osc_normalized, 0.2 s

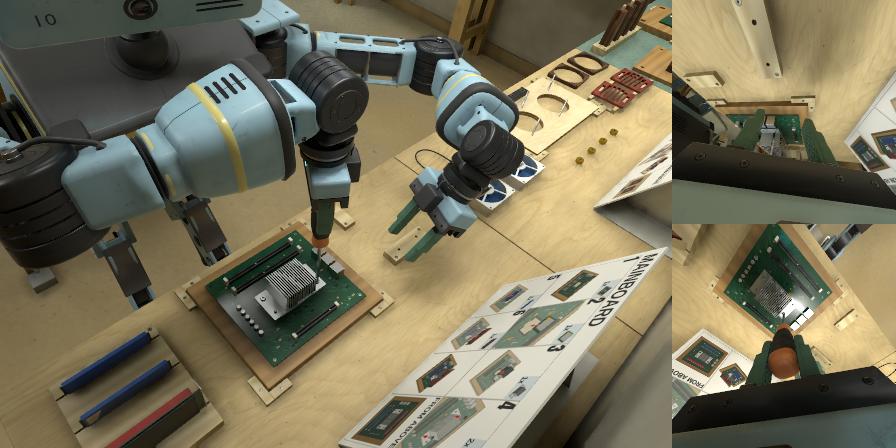R 444 80 205, 2 2 -100, -84 54 0, 29. L 501 226 93, -19 -50 -85, 94 -35 0, 53. Base. Camera 779 -249 721, -45 49 -75, 66 74 8

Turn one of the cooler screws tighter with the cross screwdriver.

[0.000, 0.001, 0.000, -0.011, -0.003, -0.166, 1.00, 0.000, 0.000, 0.000, 0.000, 0.000, 0.000, 0.05, 0.000, 0.000, 0.000]
